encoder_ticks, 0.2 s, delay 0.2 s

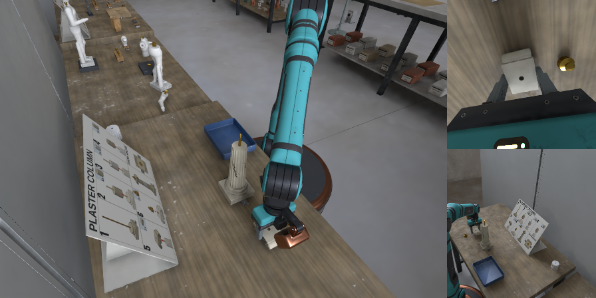R joints -30 -1 119 0 62 -41, 529 273 28, 0 0 -100, -94 33 0, 56. Camera 913 439 717, -54 -50 -68, -69 72 2
1705,2038,3406,2049,2748,1585,56

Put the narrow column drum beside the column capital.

1703,2038,3407,2045,2746,1588,75
